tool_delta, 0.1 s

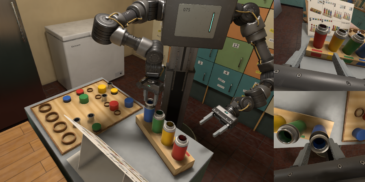R 92 600 778, 0 100 0, -80 0 60, 50. L 352 619 606, -82 37 -43, -46 0 89, 74. Base. Camera 1550, 2 57 82, 100 -3 0

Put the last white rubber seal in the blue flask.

R500500500500500503490 B500500500
